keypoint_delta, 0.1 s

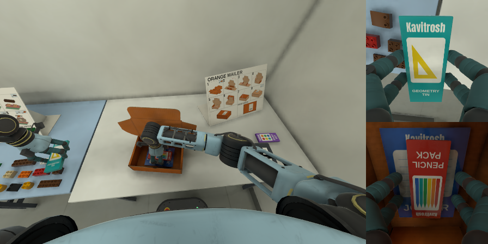R -120 624 243, 0 100 0, 6 0 100, 69, tips 19 -40 130, 19 45 131, -19 45 131, -19 -44 131. L -548 514 201, 0 100 0, 96 0 27, 51, tips 19 32 131, 19 -35 131, -19 -35 131, -19 32 131. Base. Head -4 54. Camera 653, 0 81 59, 100 0 0

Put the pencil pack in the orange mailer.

R500449501501500519498500480t500510500i500485500m500484500r500516499 L534499503490500476511500523t500499500i500500500m500500500r500499500 B500500500
